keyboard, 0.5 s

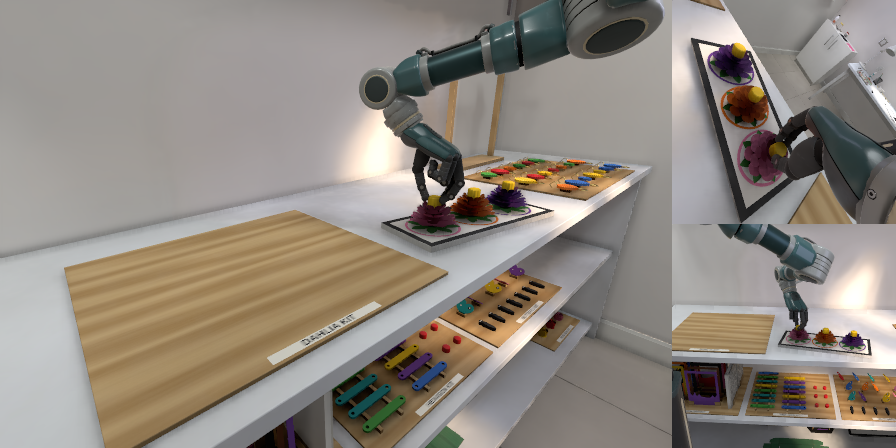R 188 182 648, 0 100 0, 94 0 -33, 18, tips 16 30 124, 24 62 125, 7 62 125, -10 43 56, -22 42 51. Base. Camera 261, -1 35 94, 100 2 0

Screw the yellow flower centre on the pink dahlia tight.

> d1 s1 z7 thumb -3 -22 6 index 2 13 3 middle 0 11 3
